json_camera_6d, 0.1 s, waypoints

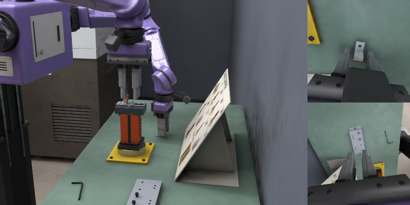R -56 -23 906, 0 95 31, -99 -5 15, 19. L 38 109 1481, 0 95 31, 33 -29 90, 38. Base. Camera 593, 0 -95 -31
{"right": {"position": [-0.056, -0.023, 0.906], "rotation": [-0.164, 0.308, -0.937, -0.987, -0.053, 0.155], "gripper": 0.019}, "left": {"position": [0.038, 0.109, 1.481], "rotation": [-0.942, -0.108, 0.317, 0.335, -0.292, 0.896], "gripper": 0.038}, "base": [0.000, 0.000, 0.000]}

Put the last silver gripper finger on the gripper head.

{"right": {"position": [-0.056, -0.023, 0.906], "rotation": [-0.165, 0.319, -0.933, -0.986, -0.052, 0.156], "gripper": 0.019}, "left": {"position": [0.037, 0.108, 1.481], "rotation": [-0.945, -0.109, 0.310, 0.328, -0.295, 0.897], "gripper": 0.000}, "base": [0.000, 0.000, 0.000]}
